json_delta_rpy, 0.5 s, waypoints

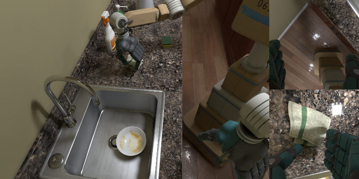R 562 -452 932, -10 13 -99, -61 77 16, 57, tips 0 -43 180, 43 40 184, 14 40 184, -14 40 184, -43 40 184. L 651 242 1036, 0 0 -100, 0 -100 0, 156, tips 0 97 180, 43 -93 183, 14 -93 183, -14 -93 183, -43 -93 183. Camera 974 258 1650, -32 -56 -77, -81 58 -8

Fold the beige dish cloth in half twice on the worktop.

{"right": {"position": {"x": 1.9, "y": -13.1, "z": 3.9}, "rotation": {"roll": -1.6, "pitch": -2.2, "yaw": 32.0}, "grip": 0.33, "thumb": {"thumb_x": 0.0, "thumb_y": 4.4, "thumb_z": 0.1}, "index": {"index_x": 0.0, "index_y": -2.4, "index_z": 0.0}, "middle": {"middle_x": 0.0, "middle_y": -2.4, "middle_z": 0.0}, "ring": {"ring_x": 0.0, "ring_y": -2.4, "ring_z": 0.0}, "little": {"little_x": 0.0, "little_y": -2.4, "little_z": 0.0}}, "left": {"position": {"x": -0.1, "y": 0.0, "z": 0.1}}}
